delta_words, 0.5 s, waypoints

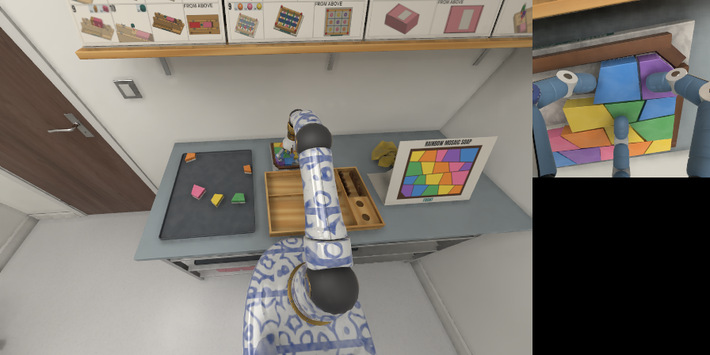R 118 696 664, -6 100 2, -82 -6 56, 57, tips 0 -37 138, 32 18 138, -31 18 138. Base. Camera 745, 0 79 61, 100 0 0

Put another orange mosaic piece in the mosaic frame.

R up 25 tipnear 1 tipright 3 open 1t500499500i500500500m500500500 B500500500
